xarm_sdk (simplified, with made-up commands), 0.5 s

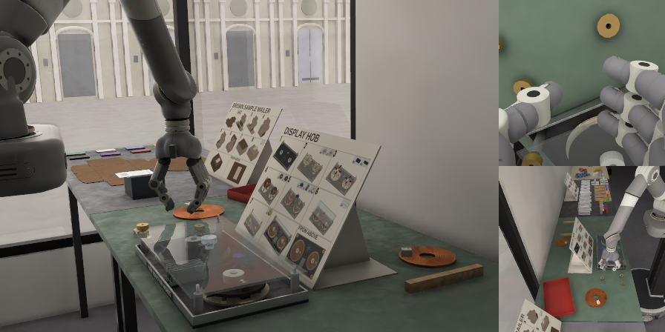R 437 342 943, 0 0 -100, 90 -43 0, 36, tips 0 -31 176, 30 28 178, 0 29 178, -30 28 178. Base. Camera 143 -1006 1292, 33 93 -19, 94 -34 -4
arm.set_servo_cartesian([436.5, 341.9, 943.4, -179.8, -0.2, 64.5])
arm.set_gripper_position(202)
arm.move_thumb(0.0, -30.8, 176.1)
arm.move_index(30.3, 28.1, 177.7)
arm.move_middle(0.0, 28.7, 177.7)
arm.move_ring(-30.3, 28.4, 177.8)
base.move(0.0, 0.0, 0.0)

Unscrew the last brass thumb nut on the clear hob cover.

arm.set_servo_cartesian([395.2, 310.7, 964.5, -180.0, 0.0, 4.1])
arm.set_gripper_position(205)
arm.move_thumb(0.0, -31.5, 175.4)
arm.move_index(30.3, 27.7, 177.7)
arm.move_middle(0.0, 29.1, 177.8)
arm.move_ring(-30.3, 28.0, 177.8)
